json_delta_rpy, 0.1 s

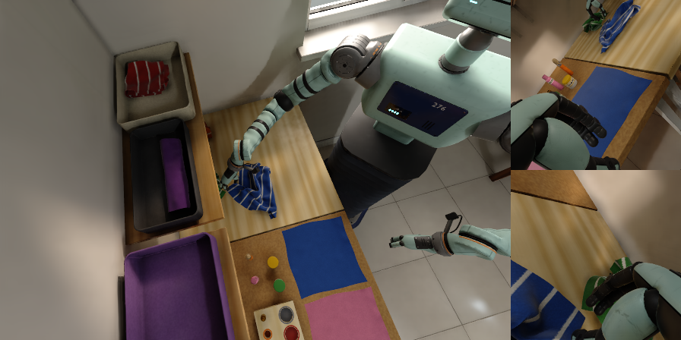R 502 -422 45, 0 0 -100, 96 -27 0, 27, tips 13 19 104, 18 59 105, 4 59 105. L 357 199 142, 0 0 -100, -58 82 0, 24, tips 12 -21 105, 18 -58 106, 3 -58 106. Base. Camera 669 -94 955, -28 -29 -92, -59 80 -7

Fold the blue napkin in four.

{"right": {"position": {"x": 0.3, "y": -0.2, "z": -6.0}}}
